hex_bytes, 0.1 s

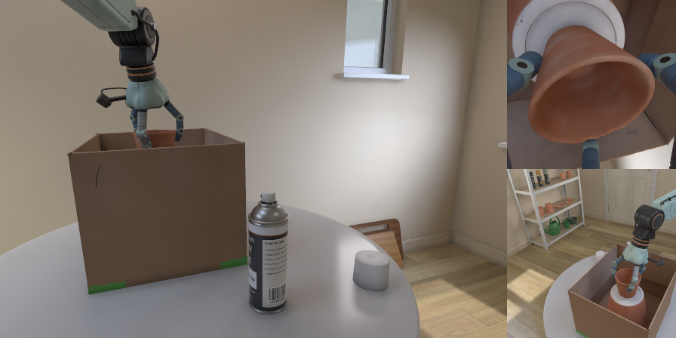R -237 82 742, 3 94 33, 6 -33 94, 87, tips 0 -55 147, 44 25 146, -42 23 147. Camera 337, 0 21 98, 100 0 0

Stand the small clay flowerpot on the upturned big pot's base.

7FF7F481C8008008007E4800800800800800800800800800
